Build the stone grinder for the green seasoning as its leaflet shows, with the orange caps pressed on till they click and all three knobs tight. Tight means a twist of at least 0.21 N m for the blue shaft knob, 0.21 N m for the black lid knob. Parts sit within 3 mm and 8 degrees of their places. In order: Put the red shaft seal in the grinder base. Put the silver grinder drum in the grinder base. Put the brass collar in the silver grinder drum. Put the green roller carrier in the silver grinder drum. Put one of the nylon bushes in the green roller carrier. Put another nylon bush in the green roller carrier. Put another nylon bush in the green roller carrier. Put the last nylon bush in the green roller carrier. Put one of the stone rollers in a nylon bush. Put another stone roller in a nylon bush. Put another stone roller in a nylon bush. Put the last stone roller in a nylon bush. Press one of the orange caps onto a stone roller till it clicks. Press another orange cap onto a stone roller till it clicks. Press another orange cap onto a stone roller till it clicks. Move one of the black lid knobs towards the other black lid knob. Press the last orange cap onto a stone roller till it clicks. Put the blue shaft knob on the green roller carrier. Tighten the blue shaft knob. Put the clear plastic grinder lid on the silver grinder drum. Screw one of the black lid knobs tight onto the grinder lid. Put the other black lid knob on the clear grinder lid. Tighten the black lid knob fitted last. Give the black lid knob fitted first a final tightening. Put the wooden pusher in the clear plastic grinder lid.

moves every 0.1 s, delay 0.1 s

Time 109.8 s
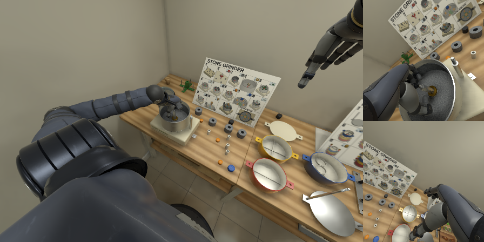C552 R580549327500600500564500577096t515488623i521606624m504606625r487607622l472604602e611530247 L491637372499600500447499415026t516482607i516425607m506456569r490461562l479461558e405588319 E540552

Lm500500506
Lm500500506r500500502l500500501
Lm500499507r500499501l500500501
L501502499500500500500m500500507r500499501
Lm500500506r500499501
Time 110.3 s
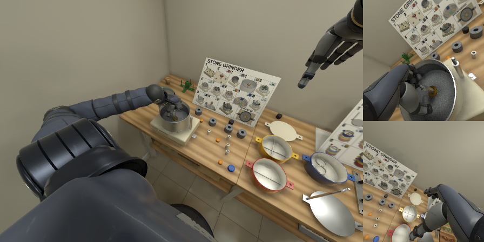C552 R580549327500600500564500577096t515488623i521606624m504606625r487607622l472604602e611530247 L491637372500600500447500415026t516482607i516425607m506456575r490460565l479461559e405588319 E540552

hold
L501496499
L501491499m500499500
L501484500
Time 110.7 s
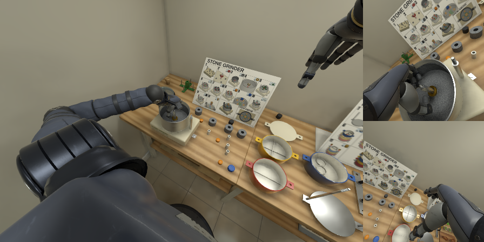C552 R580549327500600500564500577096t515488623i521606624m504606625r487607622l472604602e611529247 L491637371500600500448499415026t516482607i516425607m506456579r490460566l479461560e404588319 E540552

L500479502m500500497
L498476506m500501496
L497476510
L496477516
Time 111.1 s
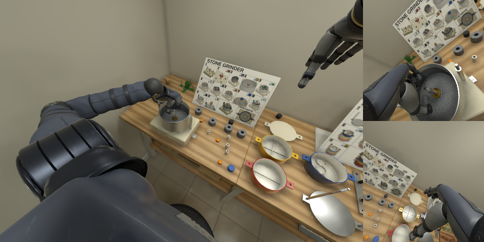C552 R580549327500600500564500577096t515488623i521606624m504606625r487607622l472604602e610529247 L491628373500600500447500415026t516482607i516425607m506456576r490460566l479461560e404584321 E540552

L496479519m500500499
L496481519
L497485515500499499500
L498489511
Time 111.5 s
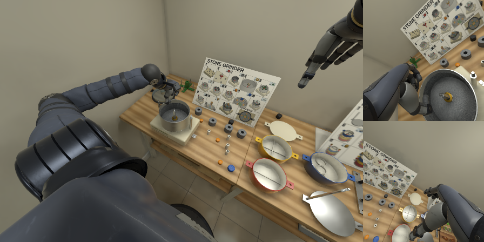C552 R580549327500600500564500577096t515488623i521606624m504606625r487607622l472604602e610529247 L489619380500600500447500415026t516482607i516425607m506457574r490460566l479461560e404579324 E540552

L498493507
L499497504
hold
hold
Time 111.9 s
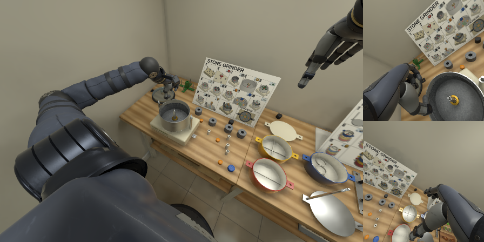C552 R580549327500600500564500577096t515488623i521606624m504606625r487607622l472604602e611529247 L488616384500600500448500414026t516482607i516425607m506457574r490460566l479461560e405578325 E540552

L500500499
Lt500501501i500499503m500500501
Lt501505509i500492511m499499513
Lt503516516i501480517m499488534
Lt498525514i505475512m499458546
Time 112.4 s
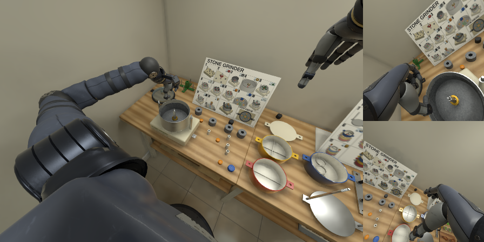C552 R580549327500600500564500577096t515488623i521606624m504606625r487607622l472604602e611529247 L488616383500600500448500414029t516483610i516422613m506457578r490460566l479461560e405578325 E540552

Lt498524507i506484505m501445534
Li505492500m501454515
Lt499506499i503497499m501474502
hold
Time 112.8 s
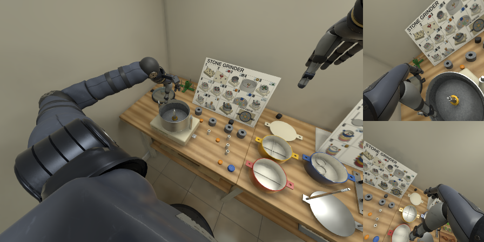C552 R580549327500600500564500577096t515488623i521606624m504606625r487607622l472604602e610529247 L488616383500600500448500414096t516511623i522396625m506400626r490460566l479461560e405578325 E540552

hold
B505500500
B517500500
B532500500
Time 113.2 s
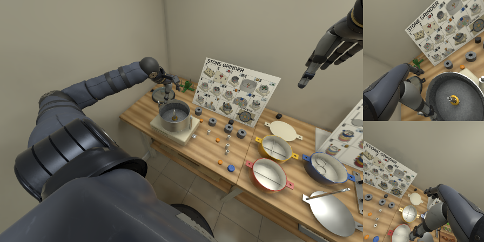C552 R580549327500600500564500577096t515488623i521606624m504606625r487607622l472604602e612530249 L489616384501600500448500414096t515513623i523399626m506394626r490460566l479461560e407578327 E540552

B545500500
L504503505 B552500499
B553500499
B548500500
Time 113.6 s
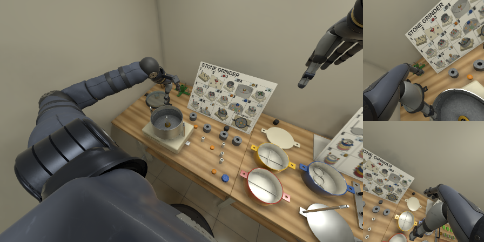C552 R580549327500600500564500577096t515488623i521606624m504606625r487607622l472604602e610529247 L488616383500600500448500414096t515513623i523399626m506394626r490460566l479461560e405578325 E540552

B538500500
B523500500
hold
hold
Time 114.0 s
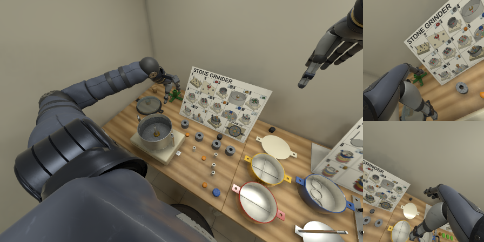C552 R580549327500600500564500577096t515488623i521606624m504606625r487607622l472604602e610529246 L488616383500600499448499414096t515513623i523399626m506394626r490460566l479461560e404578324 E540552

hold
hold
hold
hold
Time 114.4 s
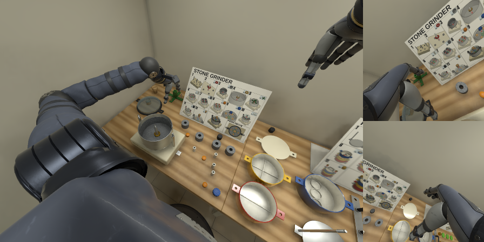C552 R580549327500600500564500577096t515488623i521606624m504606625r487607622l472604602e611530248 L489616384501600500448500414096t515513623i523399626m506394626r490460566l479461560e405578326 E540552

hold
hold
L499500503t500497501i501500500m500502500
L500501510t500489502i501508500m500511500
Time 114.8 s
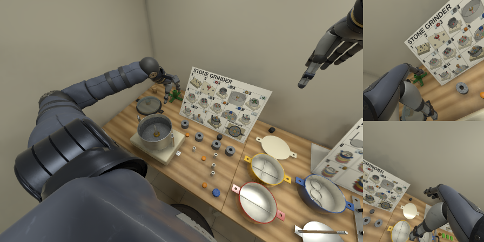C552 R580549327500600500564500577096t515488623i521606624m504606625r487607622l472604602e611530247 L488616383500600500448500414096t515513623i523399626m506394626r490460566l479461560e405578325 E540552

L501503518t500489502i500508500m500512500
L501505524t500487501i500507499m500511500
L501505529t500490500i500508499m500512500
L500505532t500492499i500509499m500512499
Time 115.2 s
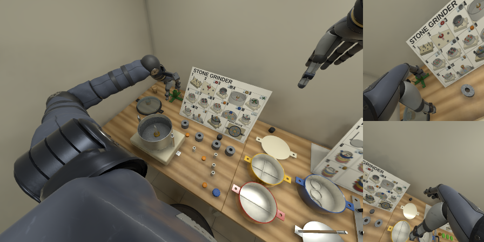C552 R580549327500600500564500577096t515488623i521606624m504606625r487607622l472604602e610529247 L488618392500600499448500415075t515498625i523409626m506407626r490460566l479461560e410582328 E540552

L500505534t500492499i500511500m500512500
L501505534t500491499i500511500m500510500
L501506535t500490500i500505500m500505500
L500506535t500496500i500504500m500504500
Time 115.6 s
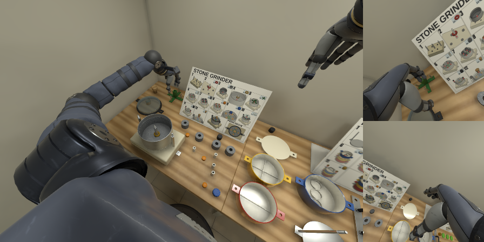C552 R580549327500600500564500577096t515488623i521606624m504606625r487607622l472604602e611529247 L489620407500600499448499415050t515487624i524422625m506422625r490460566l479461560e420587333 E540552

L500505535t500497500
L500505535
L500505535t500494499i500504499m500504499r500500498l500500498
L500505535t500499500i500501500m500501500r499500500l501500500
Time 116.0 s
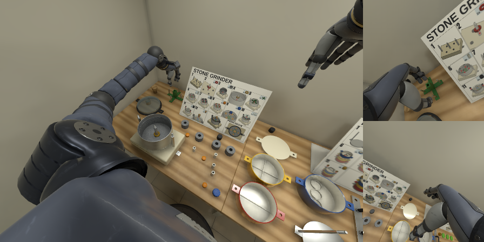C552 R580549327500600500564500577096t515488623i521606624m504606625r487607622l472604602e611529247 L489622421500600499448499415043t515483624i524425625m506425625r490460566l479461560e429588338 E540552

L500505532i500499500m501499500r500500501
L500504527l500500501
L500502519
L500501512
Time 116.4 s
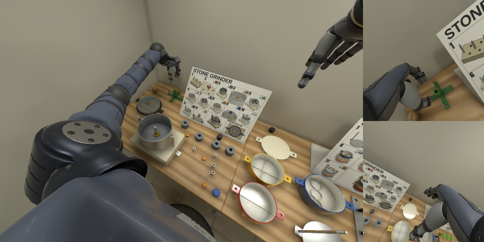C552 R580549327500600500564500577096t515488623i521606624m504606625r487607622l472604602e610529247 L489625435501600499448499415042t515482624i524425625m507425625r490460566l479461560e444585344 E540552

L500500506501500501500
hold
hold
hold
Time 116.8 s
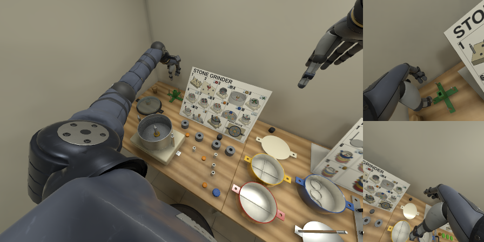C552 R580549327500600500564500577096t515488623i521606624m504606625r487607622l472604602e610529247 L489625438500600500448500415042t515482624i524425625m507425625r490460566l479461560e446584345 E540552

L500501500
R500504500e500505500 L500505500e499505499
R500512500e500512500 L500512499e498513500
R500520500e500520500 L500519500e499520500
R500525500e501524500 L500524500e500524499
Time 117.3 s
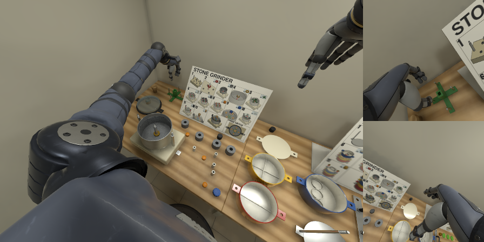C552 R580549327500600500564500577096t515488623i521606624m504606625r487607622l472604602e610529248 L489625438500600500448500415042t515482624i524425625m507425625r490460566l479461560e446584345 E540552

R500528500e502525500 L500528500e501524499
R501524500e501522500 L500524500e500522499
R501522499e500521500 L500521500e500521500
R500521499e500522500 L500520500e499522500
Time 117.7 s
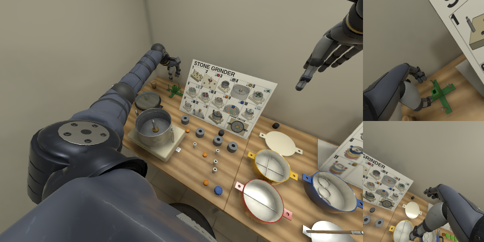C552 R580551327500600500564500577096t515488623i521606624m504606625r487607622l472604602e611530247 L488627438500600500448500415042t515482624i524425625m507425625r490460566l479461560e446585345 E540552

R500518500e499520501 L500518500e499521500
R500511500e498514501 L500511500e499516500
hold
hold
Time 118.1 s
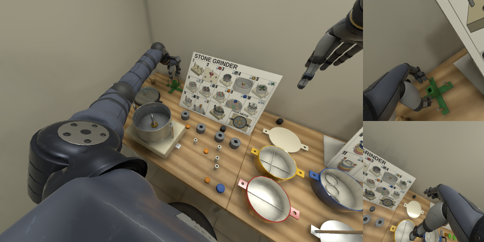C552 R580549327500600500564500577096t515488623i521606624m504606625r487607622l472604602e610529247 L489625438500600500448500415042t515482624i524425625m507425625r490460566l479461560e446584345 E540552

hold
hold
hold
hold
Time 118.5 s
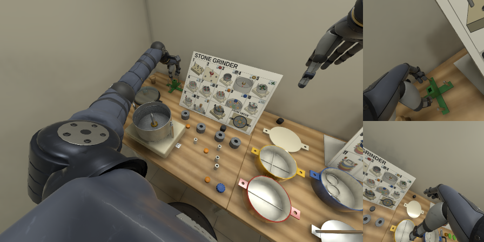C552 R580549327500600500564500577096t515488623i521606624m504606625r487607622l472604602e610529247 L489624438500600500448500415042t515482624i524425625m507425625r490460566l479461560e446584345 E540552

Le493493501
Le489487503
Le490486503
Le492487502
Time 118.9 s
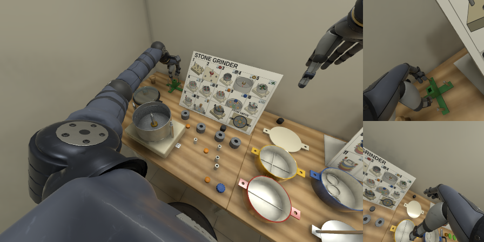C552 R580549327500600500564500577096t515488623i521606624m504606625r487607622l472604602e610529247 L488624438499600500448500415042t515482624i524425625m507425625r490460566l479461560e443581346 E540552

R500500500 Le493487502
Le493487502
Le494487502
Le495488502
